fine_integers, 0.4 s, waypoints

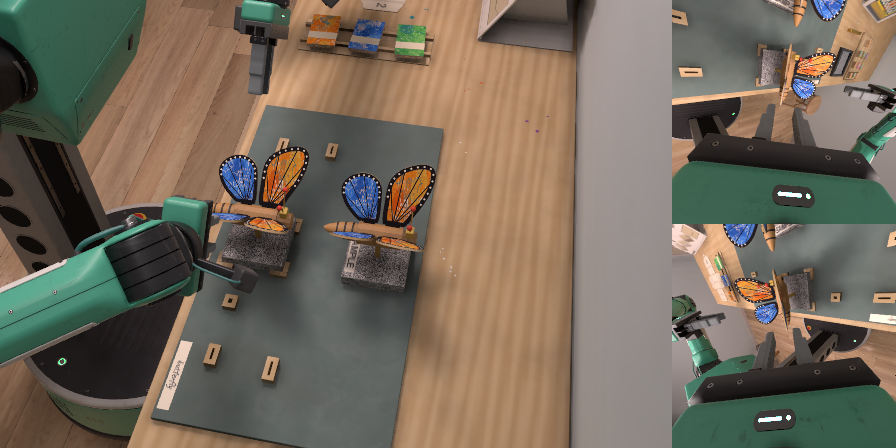R 414 -277 222, -6 71 -70, 2 -71 -71, 26. L 395 -5 234, 2 -65 -76, 4 -76 65, 26. Camera 739 -798 1015, -17 58 -80, 97 26 -1
41397,-27743,22153,-23531,-540,619,2620,39533,-533,23352,24385,600,65,2621

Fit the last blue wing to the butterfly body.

41419,-27751,22127,-23548,-543,618,2620,39453,142,24074,24387,595,50,2621
